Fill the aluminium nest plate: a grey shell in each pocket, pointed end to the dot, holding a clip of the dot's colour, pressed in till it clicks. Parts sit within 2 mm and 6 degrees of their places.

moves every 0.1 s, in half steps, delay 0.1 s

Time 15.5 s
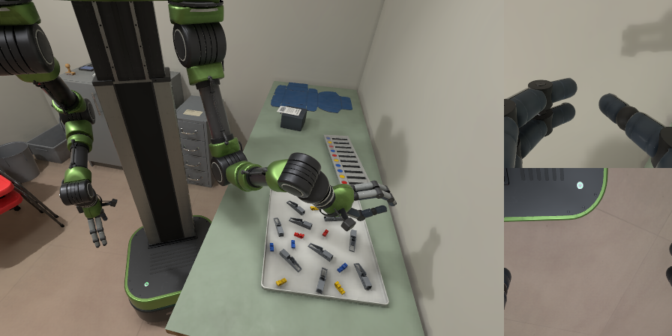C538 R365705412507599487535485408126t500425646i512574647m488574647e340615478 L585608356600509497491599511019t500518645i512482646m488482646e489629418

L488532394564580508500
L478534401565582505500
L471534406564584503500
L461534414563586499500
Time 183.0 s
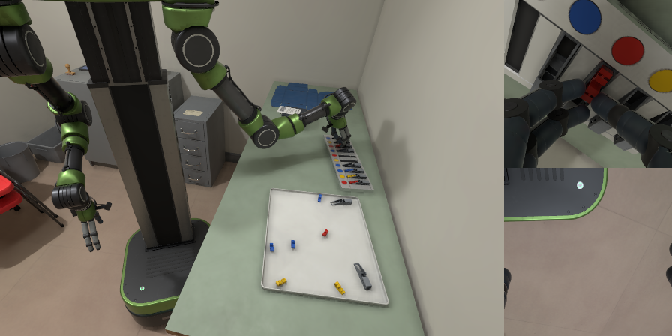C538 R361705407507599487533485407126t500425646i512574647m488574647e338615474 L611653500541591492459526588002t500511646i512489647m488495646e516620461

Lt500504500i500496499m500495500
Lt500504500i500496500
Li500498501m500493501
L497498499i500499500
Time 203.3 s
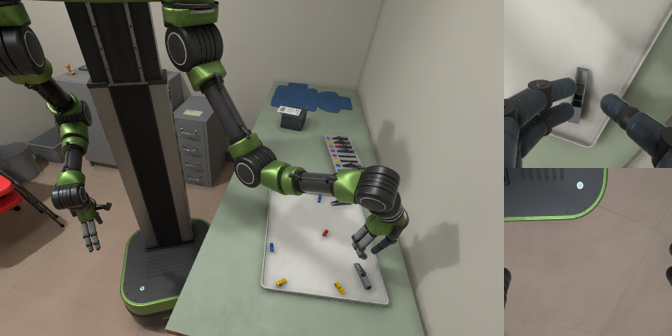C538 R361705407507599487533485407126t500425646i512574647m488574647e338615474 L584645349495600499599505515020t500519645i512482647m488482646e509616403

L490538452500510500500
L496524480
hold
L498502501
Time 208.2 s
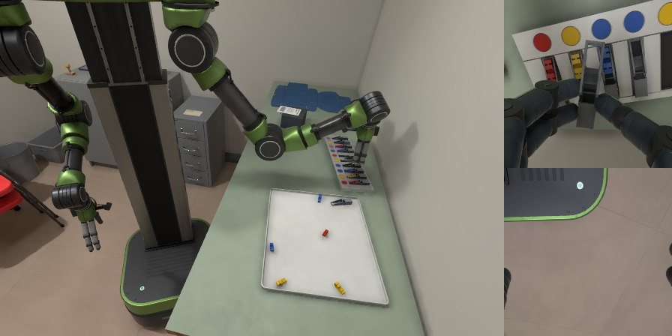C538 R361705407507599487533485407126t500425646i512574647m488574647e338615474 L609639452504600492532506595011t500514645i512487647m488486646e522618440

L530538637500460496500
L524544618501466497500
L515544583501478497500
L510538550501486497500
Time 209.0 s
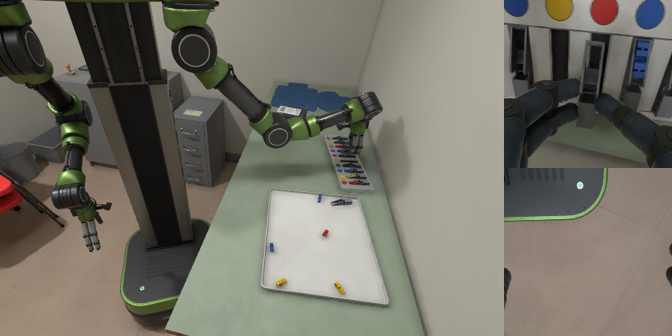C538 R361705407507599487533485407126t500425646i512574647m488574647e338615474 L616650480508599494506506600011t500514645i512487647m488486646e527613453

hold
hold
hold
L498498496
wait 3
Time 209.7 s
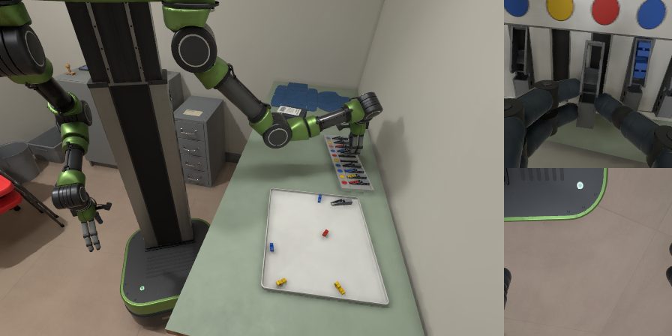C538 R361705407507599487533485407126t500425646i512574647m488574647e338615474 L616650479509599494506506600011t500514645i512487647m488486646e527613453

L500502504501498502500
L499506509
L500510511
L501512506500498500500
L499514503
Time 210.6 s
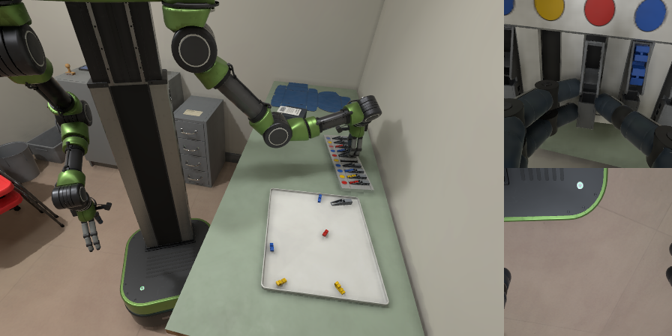C538 R361705407507599487533485407126t500425646i512574647m488574647e338615474 L616654481508600494504505600011t500514645i512487647m488486646e527613453

L494504501501500506500
L496502500501500508500
L499500498501500508500
L499500498501500506500
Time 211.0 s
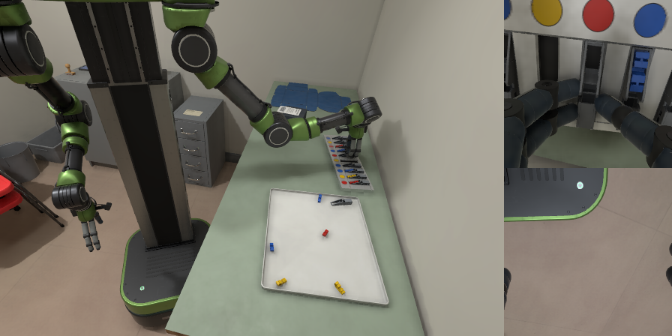C538 R361705407507599487533485407126t500425646i512574647m488574647e338615474 L615655481504600494504505600010t500514645i512487647m488486646e528612453

hold
hold
hold
Lt500496499i500504499m500504499
Lt500500501i500501500m500501500
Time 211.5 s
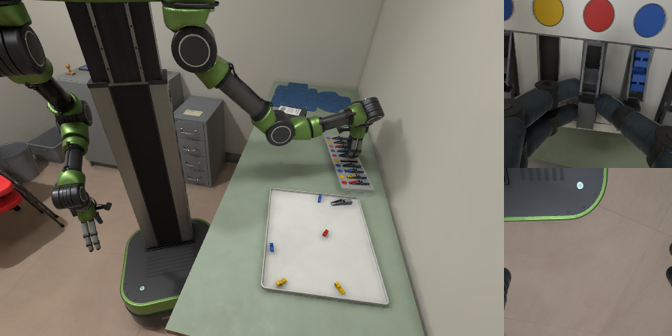C538 R361705407507599487533485407126t500425646i512574647m488574647e338615474 L615655481502600495504505600011t500514645i512487647m488486646e529611453

Lt500502500i500498500m500498500
Lt500503500i500497500m500497500
Lt500503500m500497500
Lt500503500i500498500
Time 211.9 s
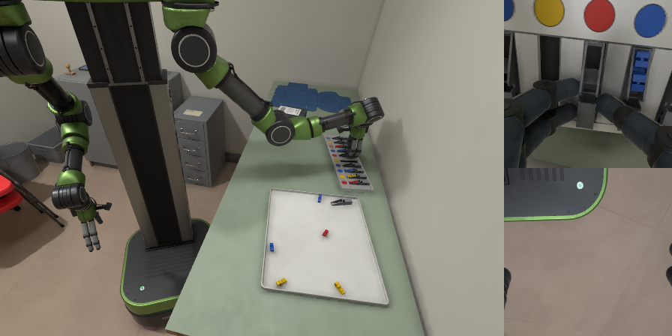C538 R361705407507599487533485407126t500425646i512574647m488574647e338615474 L615655481502600495504505600014t500515645i512485647m488484647e529611453

Lt500503500
Lt500503500
L500488500t500503501
L500470500
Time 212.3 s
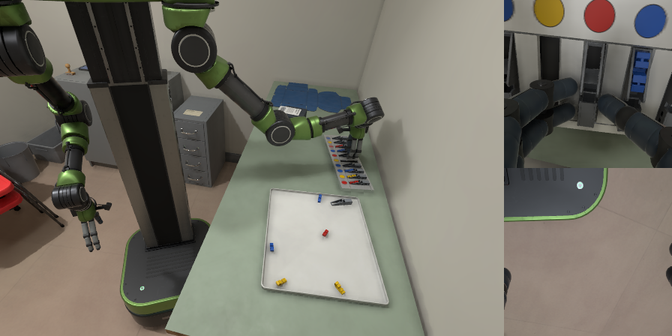C538 R361705407507599487533485407126t500425646i512574647m488574647e338615474 L615655481502600495504505600017t500517644i512483647m488482647e529611453

L495446489499488498500i500499500
L489428468501468497500
L479426446503452481500
L472436429508448453500
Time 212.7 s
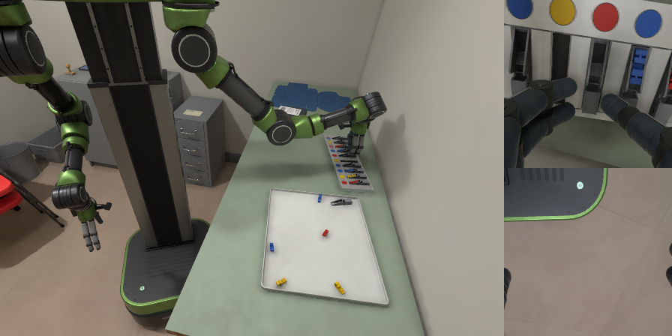C538 R361705407507599486533485407126t500425646i512574647m488574647e338615474 L615648479503600495497506600020t500519645i512482647m488482647e530610452

L465454422505448430500
L461468419496446419500
L464476424478444418500
L467486432463442422500
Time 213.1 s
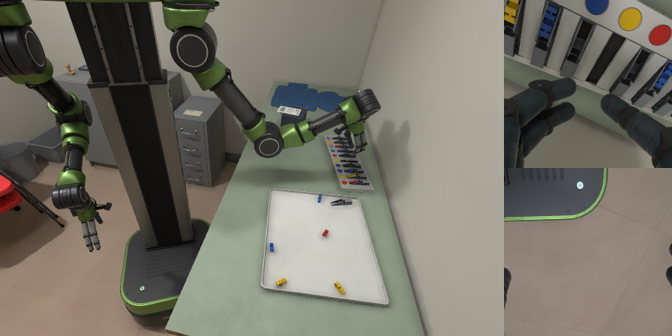C538 R361705407507599487533485407126t500425646i512574647m488574647e338615474 L611639467536593503469509595020t500519645i512482647m488482647e518621445

L471490441447440431500
L476494447436440440500
L478496453428440448500
L480498458423440457500
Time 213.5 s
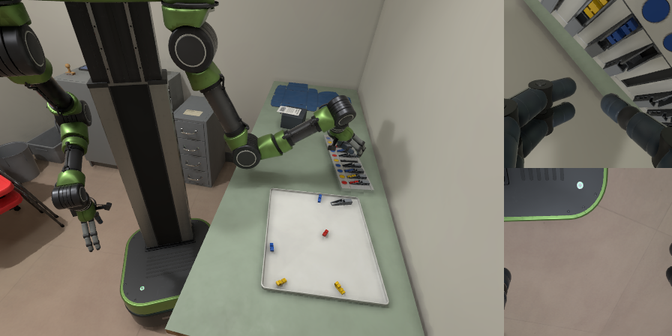C538 R361705407507599487533485407126t500425646i512574647m488574647e338615474 L607637456571570500451549572020t500519645i512482647m488482647e500631443

L482498462419438467500
L485498465414438476500
L485498465411438485500
L486500467412440496500
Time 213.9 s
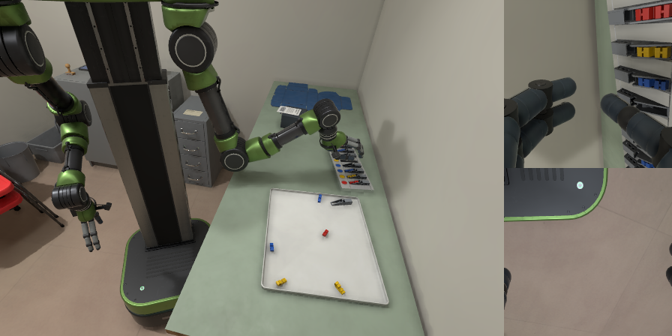C538 R361705407507599487533485407126t500425646i512574647m488574647e338615474 L605636449585552501449583522020t500519645i512482647m488482647e491634443

L488498466412440507500
L488500466412440518500
L489500463414442528500
L488500462415444536500
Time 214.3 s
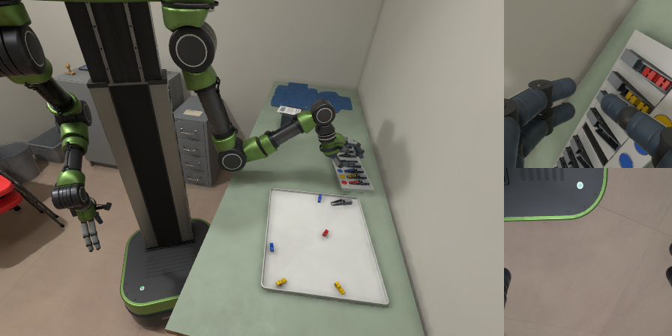C538 R361705407507599487533485407126t500425646i512574647m488574647e338615474 L603636443584555505451578460020t500519645i512482647m488482647e490634444

L487500458422444546500
L484502452426444555500
L485504443436444564500
L483510433447444570500
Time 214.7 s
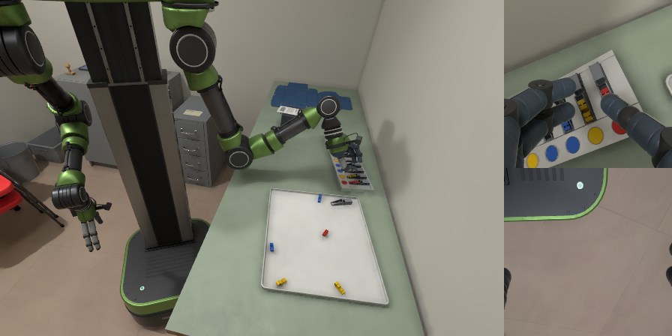C538 R361705407507599487533485407126t500425646i512574647m488574647e338615474 L600637436567574500459537416020t500519645i512482647m488482647e496632445

L480518426463442577500
L478526418482440581500
L477536416497442575500
L478544422509444561500
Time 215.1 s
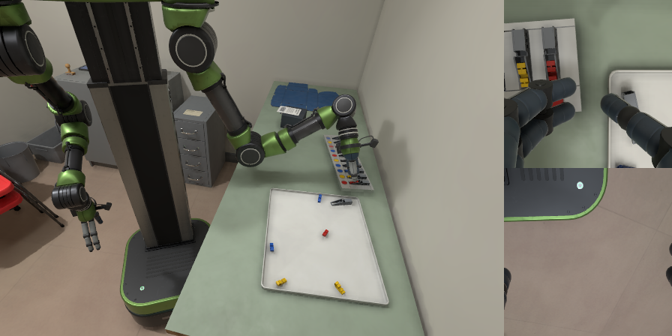C538 R361705407507599487533485407126t500425646i512574647m488574647e338615474 L597640424530595496484501401020t500519645i512482647m488482647e507628443

L481550439512456543500
L485546461508474523500
L491534480504488509500
L494520492
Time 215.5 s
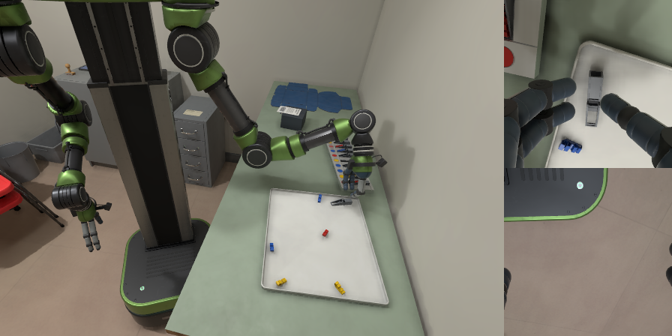C538 R361705407507599487533485407126t500425646i512574647m488574647e338615474 L593649413501600505510505401020t500519645i512482647m488482647e512625438

hold
hold
L498498501
hold
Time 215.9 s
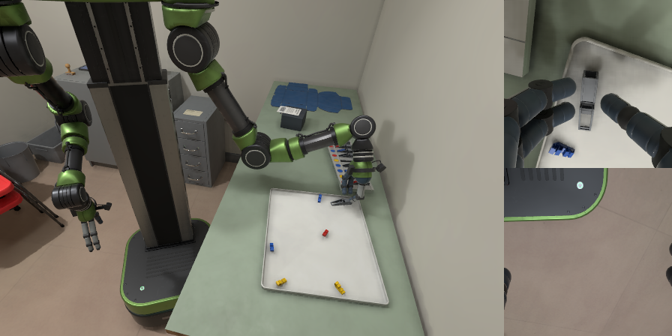C538 R361705407507599487533485407126t500425646i512574647m488574647e338615474 L593651412499600505512505401020t500519645i512482647m488482647e511625437

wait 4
L499498503
hold
hold
hold
L496492510t500504500i500496499m500496499
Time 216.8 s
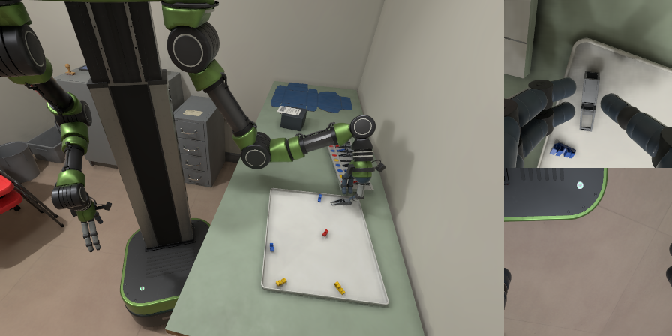C538 R361705407507599487533485407126t500425646i512574647m488574647e338615474 L593651412499600505512505401020t500519645i512482647m488482647e511625437

L494488522t500512500i500488499m500488499
L493482535502500499500t500520500i500480500m500480500
L493482544t500525500i500475500m500474500
L491484550504500500500t500527500i500473500m500472500
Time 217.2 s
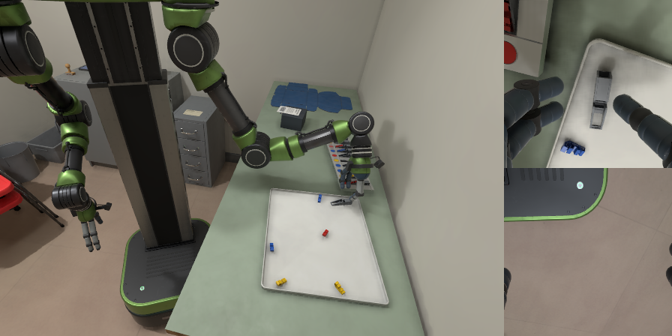C538 R361705407507599487533485407126t500425646i512574647m488574647e338615474 L592650416500600506511506401048t500534646i512468647m488469647e511625438

L492488553t500527500i500473500m500472500
L491494551504500500500t500526500i500476501m500472500
L493498551504500500500t500518500i500482500m500479499
L493502544t500511499i500488499
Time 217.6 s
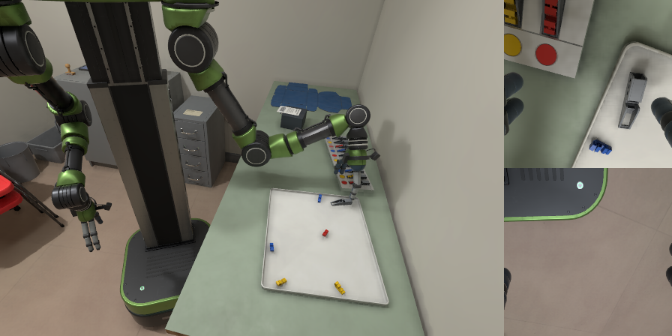C538 R361705407507599487533485407126t500425646i512574647m488574647e338615474 L591648425500600508512508401116t500567646i512436648m488433647e511625441

L492506538t500505499i500493499
L495512524503500501500m500499500
L497520512
L497522503t500501500
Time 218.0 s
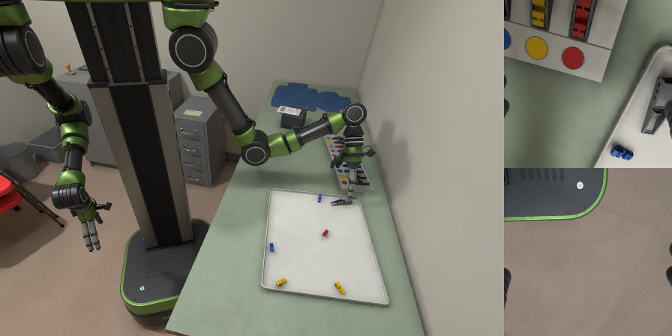C538 R361705407507599487533485407126t500425646i512574647m488574647e338615474 L591650431499600509511509401126t500574645i512426647m488426646e510626443

L498518501
L498512501
L497506499
L494502492
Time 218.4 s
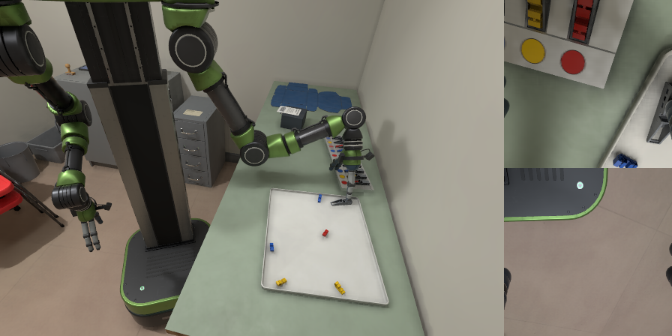C538 R361705407507599487533485407126t500425646i512574647m488574647e338615474 L591653431499600510511510401126t500575645i512426647m488426646e509627443

L490500482
L488500477
L488498477
L491492484
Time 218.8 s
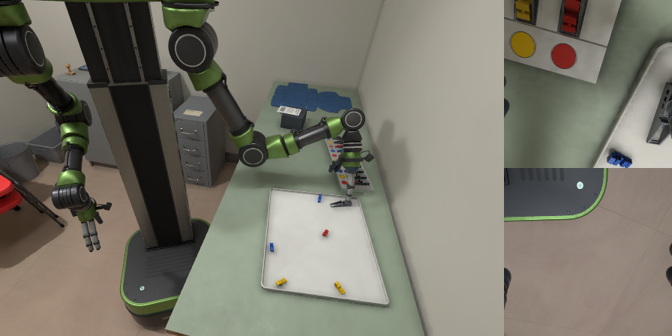C538 R361705407507599487533485407126t500425646i512574647m488574647e338615474 L589653429499600509512510401126t500575645i512426647m488426646e508627442

L494486492
L497476497
L497468499
L497472499
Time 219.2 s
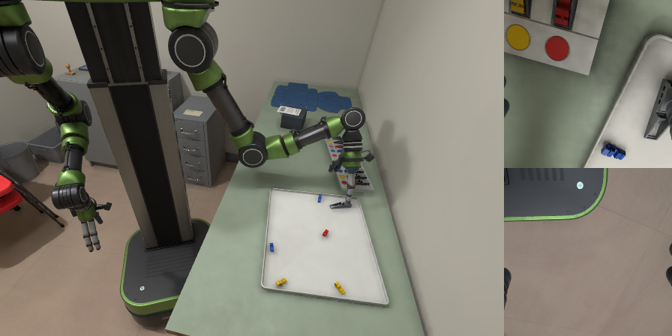C538 R361705407507599487533485407126t500425646i512574647m488574647e338615474 L589651427499600510512510401126t500575645i512426647m488426646e508627442

hold
hold
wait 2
L500496496t500491500i500508500m500509500
L500496489t500488500i500512500m500512500
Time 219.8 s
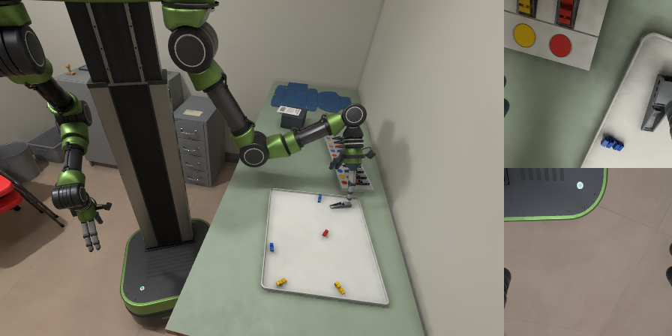C538 R361705407507599487533485407126t500425646i512574647m488574647e338615474 L589648427499600510511510401126t500575645i512426647m488426646e509627442

L501494482497500499500t500488500i500511500m500512500
L501494476t500489500i500510500m500511500
L502494473t500489500i500511500m500511500
L503494471497500499500t500489500i500511500m500511500
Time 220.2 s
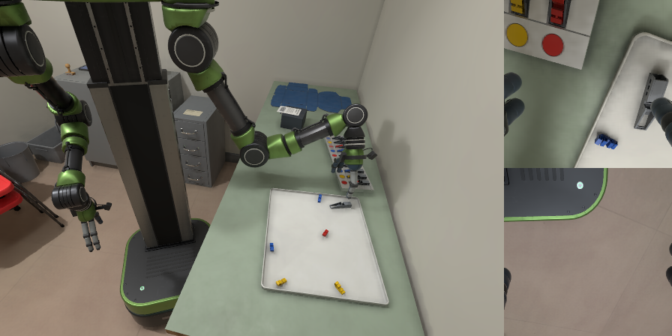C538 R361705407507599487533485407126t500425646i512574647m488574647e338615474 L589648425499600509512509401105t500561646i512439647m488440647e509626441

L502496469t500489500i500511500m500511500
L501500467497500499500t500489500i500511500m500512500
L501502467t500489500i500511500m500512500
L501504467497500499500t500489500i500511500m500512500
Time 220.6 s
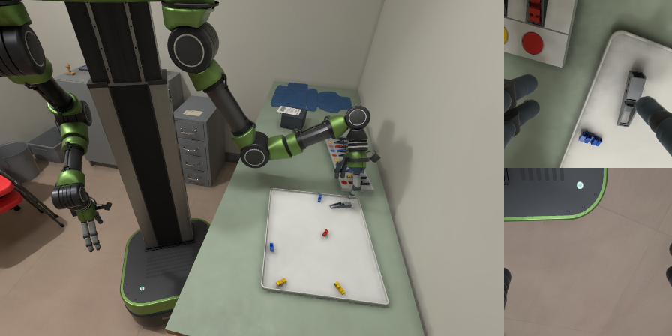C538 R361705407507599487533485407126t500425646i512574647m488574647e338615474 L590647419499600508512508401077t500548646i512453647m488454647e510626439

L502506469t500488500i500511500m500512500
L502510469497500499500t500488500i500512500m500512500
L501512471497500499500t500488500i500512500m500512500
L502512473t500487500i500513500m500513500
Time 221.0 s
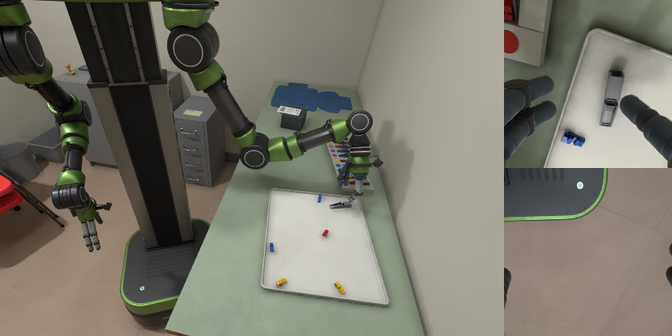C538 R361705407507599487533485407126t500425646i512574647m488574647e338615474 L591649414500600507512507401050t500534646i512466647m488468647e510626437

L501510476497500499500t500489500i500512500m500507500
L500508480t500496499i500504499m500503499
L499504487t500497500i500504500m500504500
Lt500497499i500502499m500503499
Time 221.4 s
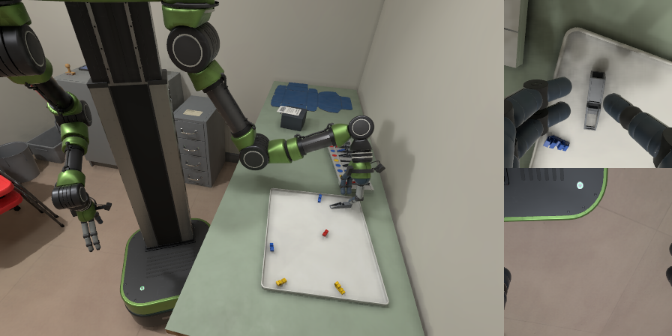C538 R361705407507599487533485407126t500425646i512574647m488574647e338615474 L591651410500600505512505401025t500521646i512479647m488478647e510626436

Lt500493498i500505499m500505499
Lt500499500i500501500m500501500
Lt500497499i500503499m500502499
Lt500503501i500500501m500499501
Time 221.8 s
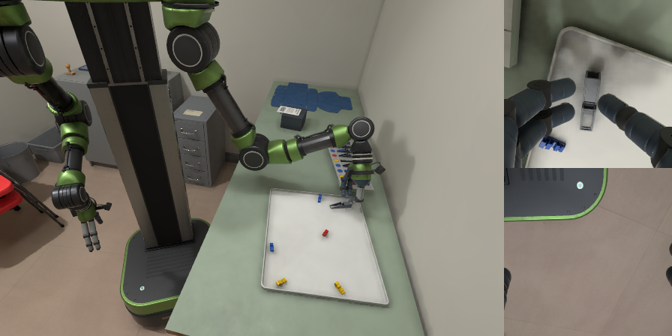C538 R361705407507599487533485407126t500425646i512574647m488574647e338615474 L591651409500600505512505401018t500517645i512482646m488482646e510626436

hold
Lm500499501
L497502499
L499510498499502503500
L499518498
L499524498
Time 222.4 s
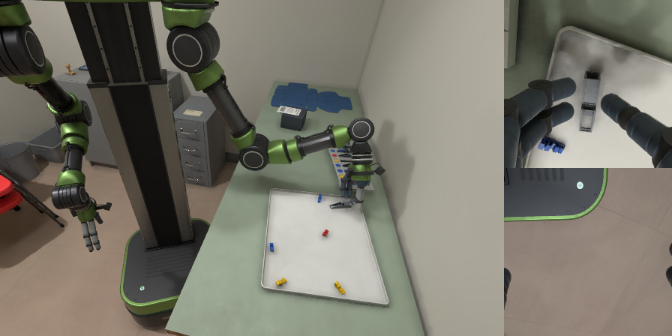C538 R361705407507599487533485407126t500425646i512574647m488574647e338615474 L591652409499600505511505401021t500519645i512482647m488481647e510626436

L498526501
L498524501
L498516501
hold
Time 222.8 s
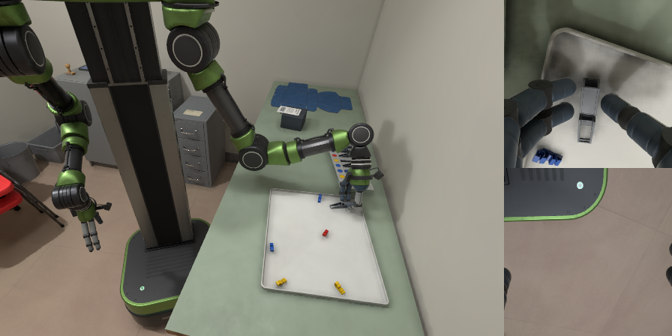C538 R361705407507599487533485407126t500425646i512574647m488574647e338615474 L591657409499600505511505401021t500519645i512482647m488481647e509626436

L497502499
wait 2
L498498501
Lt500496500i500505500m500505500
Lt500495500i500506500
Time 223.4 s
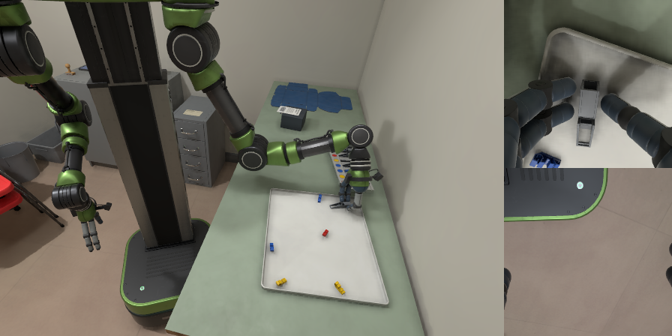C538 R361705407507599487533485407126t500425646i512574647m488574647e338615474 L591658408499600505511505401021t500519645i512482647m488481647e509626436

Li500506500m500505500
Lt500495500i500506499m500506500
L498494501t500499500i500502499m500501500
L498480501t500496498i500504498m500503498
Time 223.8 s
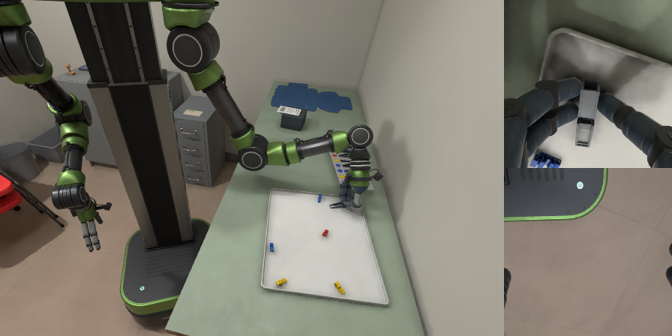C538 R361705407507599487533485407126t500425646i512574647m488574647e338615474 L591658409499600505511505401012t500516646i512487647m488486647e509626436

L500460504t500493497i500506498m500505498
L510434524t500491496i500507497m500507497
L521414554501502497500
L535414587499502492500
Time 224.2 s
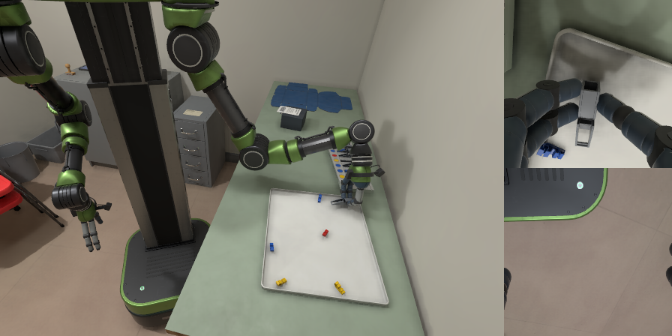C538 R361705407507599487533485407126t500425646i512574647m488574647e338615474 L592652410499600505511505401011t500515645i512487647m488487647e510625436

L546426613497502488500i500507497
L553448630496500484500
L557464639497498482500
L556480642499500483500
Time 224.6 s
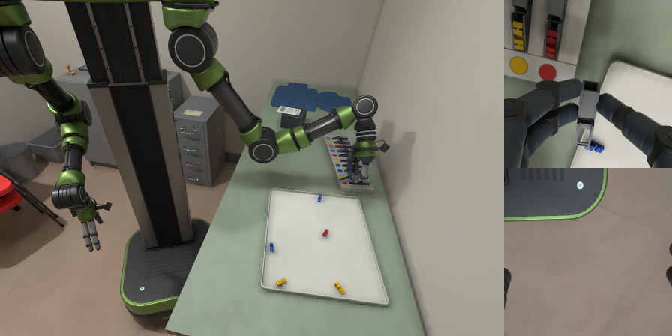C538 R361705407507599487533485407126t500425646i512574647m488574647e338615474 L599640426505600503510503401010t500515645i512487646m488487647e517621443

L556494642503502486500
L557510641504506490500
L558526636506510493500
L552542622504516500500
